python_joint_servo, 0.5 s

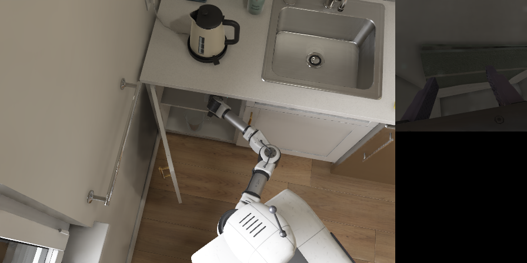R joints 68 81 -97 77 -136 56 -115, 882 -378 588, 53 -42 -73, 64 77 2, 70. Torso joints 394. Camera 158 211 2470, 30 -19 -94, -56 -83 -1
arm.servo_j([1.178, 1.406, -1.692, 1.343, -2.371, 0.984, -2.003])
arm.gripper.move(0.070)
torso.move(0.394)

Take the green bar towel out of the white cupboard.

arm.servo_j([1.110, 1.372, -1.700, 1.146, -2.341, 0.877, -2.084])
